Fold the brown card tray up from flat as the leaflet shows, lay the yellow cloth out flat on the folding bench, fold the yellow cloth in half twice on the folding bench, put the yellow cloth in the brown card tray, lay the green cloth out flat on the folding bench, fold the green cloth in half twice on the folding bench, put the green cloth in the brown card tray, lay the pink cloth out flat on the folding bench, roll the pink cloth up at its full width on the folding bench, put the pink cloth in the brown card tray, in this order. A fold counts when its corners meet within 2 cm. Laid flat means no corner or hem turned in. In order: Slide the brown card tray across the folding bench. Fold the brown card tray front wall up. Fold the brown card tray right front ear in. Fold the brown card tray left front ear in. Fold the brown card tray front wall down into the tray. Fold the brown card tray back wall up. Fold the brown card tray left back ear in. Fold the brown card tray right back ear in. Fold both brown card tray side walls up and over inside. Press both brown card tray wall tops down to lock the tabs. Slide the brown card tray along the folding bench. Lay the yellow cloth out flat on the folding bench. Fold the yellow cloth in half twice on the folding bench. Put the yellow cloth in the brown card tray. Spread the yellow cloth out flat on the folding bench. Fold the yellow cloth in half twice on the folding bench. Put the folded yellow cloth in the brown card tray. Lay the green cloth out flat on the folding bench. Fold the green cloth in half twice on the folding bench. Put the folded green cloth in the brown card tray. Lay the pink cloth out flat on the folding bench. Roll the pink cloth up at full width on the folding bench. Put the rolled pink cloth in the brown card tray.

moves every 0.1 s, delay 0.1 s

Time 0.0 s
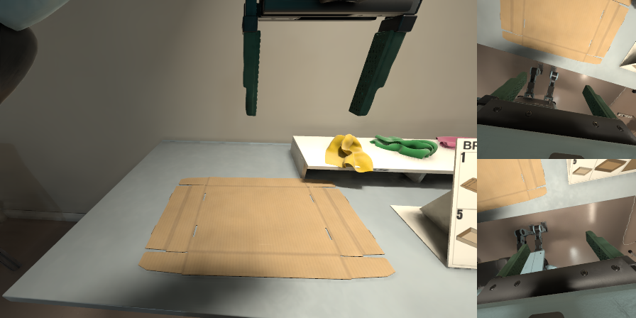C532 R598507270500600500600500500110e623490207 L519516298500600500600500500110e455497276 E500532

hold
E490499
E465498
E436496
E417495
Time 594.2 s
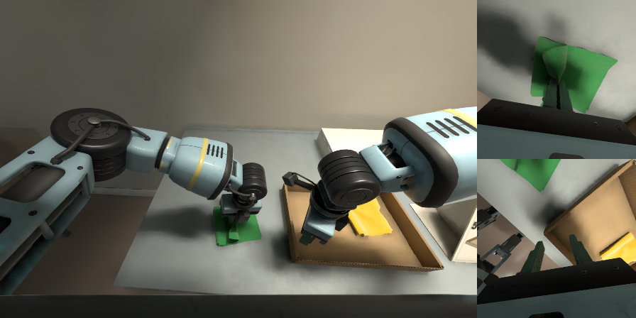C546 R544611293500600500550500586050e612521284 L495636312477597500595523519003e440549305 E500546

L495482500500501497500
L497485499499500498500
L498486499499500498500
L499487500500500498500
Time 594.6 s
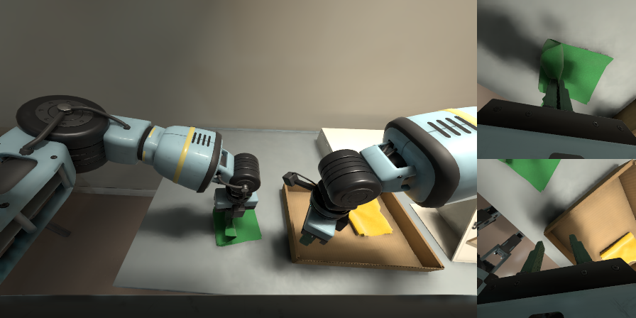C546 R544610293500600500550500586050e612522284 L493629311481598499596519518003e434543305 E500546

L504495501500500500500
L509504502500500502500
L512509502500500502500
L512509502500500502500
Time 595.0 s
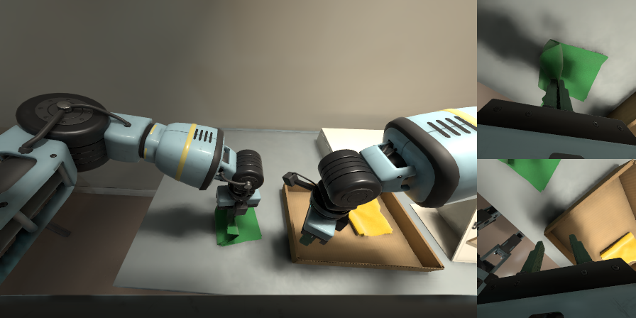C546 R544610293500600500550500586050e612522284 L495628312480598499596519518003e435543305 E500546

L511511502500500503500
L510512502501500503500
L509513502501500503500
L508513501500500503500
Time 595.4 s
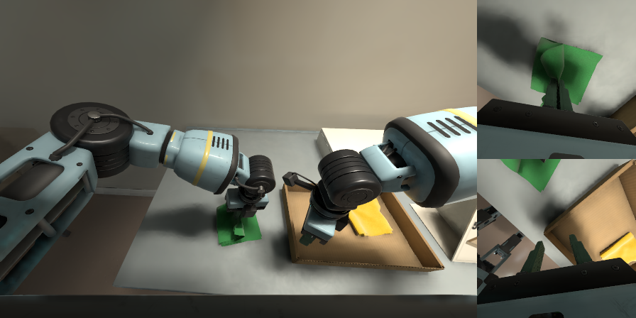C546 R544610293500600500550500586050e612522284 L500633313476597500595523519003e442546305 E500546

L506512501500500502500
L505510501
L504510500
L503510500
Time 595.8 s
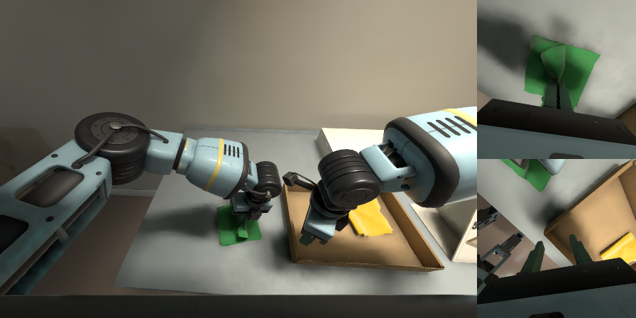C546 R544610293500600500550500586050e612522284 L503638313474596500595526519003e448550304 E500546

L502507500
hold
hold
hold
L500502501500500497500
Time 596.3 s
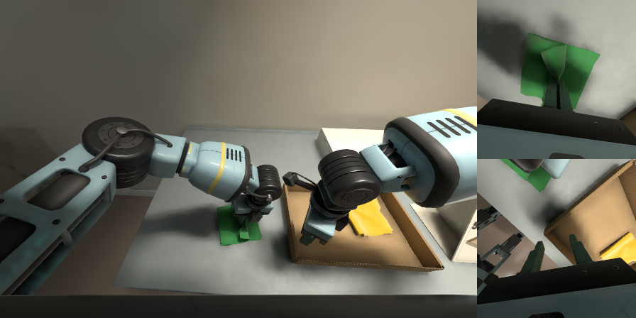C546 R544610293500600500550500586050e612522284 L503640313474597500595526519003e449552304 E500546

L501505501500500493500
L500506500500500492500
L500505500500500492514
L503503500500500494510
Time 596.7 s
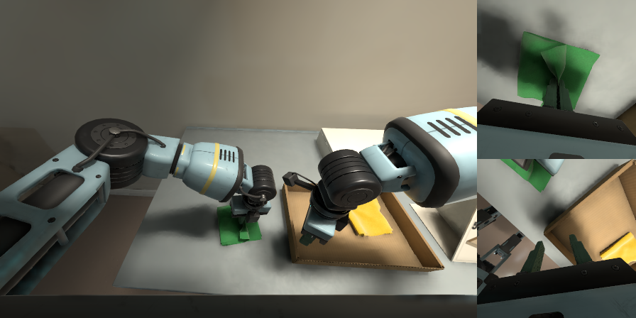C546 R544610293500600500550500586050e612522284 L503642313482598500597518519003e445553304 E500546

L506501501500500496518
L507500502500500496500
L507500502500500496525
L506500501500500497500
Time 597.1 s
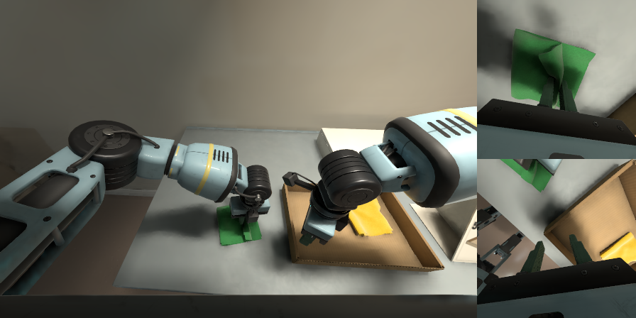C546 R543610293500600500550500586050e612522284 L506642314489599500598510519013e442554304 E500546

L506500501500500497535
L507500501500500497500
L506500501500500497519
L507500501500500496500
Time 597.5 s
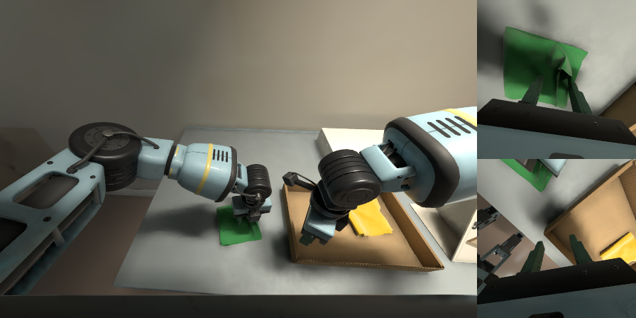C546 R544610293500600500550500586050e612522284 L508643314494600500598506519050e442555304 E500546

L507500501500500496512
L507500501500500497500
L506501501500500497500
L504501501
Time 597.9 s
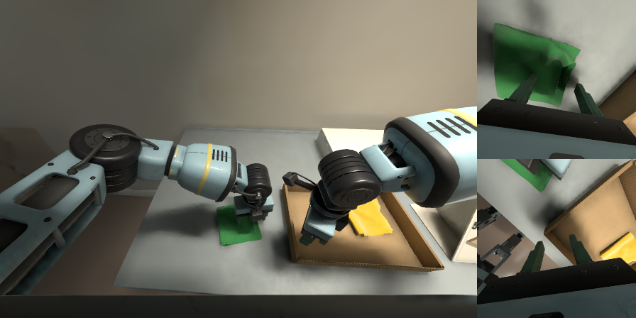C546 R544610293500600500550500586050e612522284 L512642315499600500598501519075e442556304 E500546

hold
hold
hold
L500500501500500500494
L501500503500500501487
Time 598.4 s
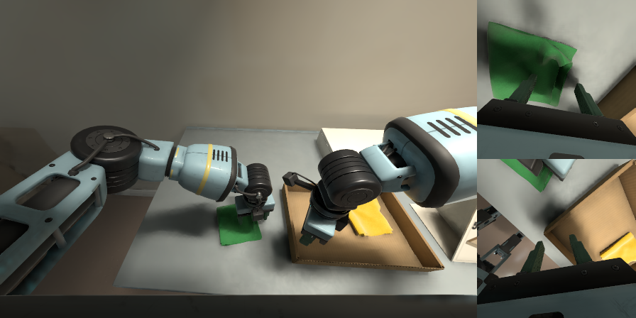C546 R544610293500600500550500586050e612522284 L513643315501600500598499518075e442557304 E500546

L502501504
L502501504500500501493
L502500504
L502500504500500500493
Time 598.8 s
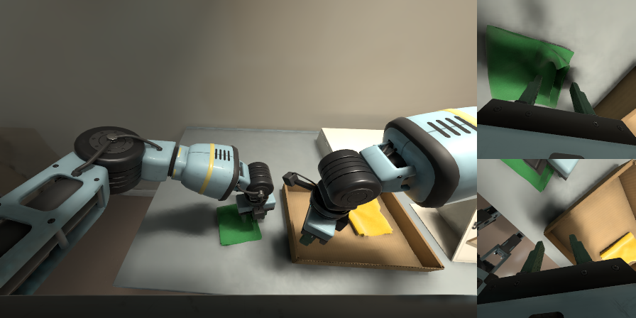C546 R543610293500600500550500586050e612522284 L513643317500600500598500518055e443557304 E500546

L502501504
L503501504500500500493
L504500504
L503500504500500500493
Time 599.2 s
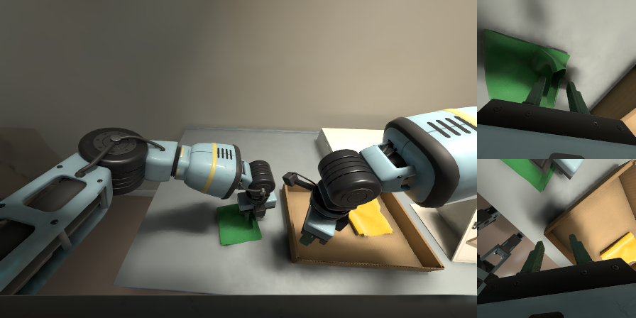C546 R544610293500600500550500586050e612522284 L514643318500600500598500518041e445558304 E500546

L503500504
L503500505500500500497
L502501503
L502502502500500500496
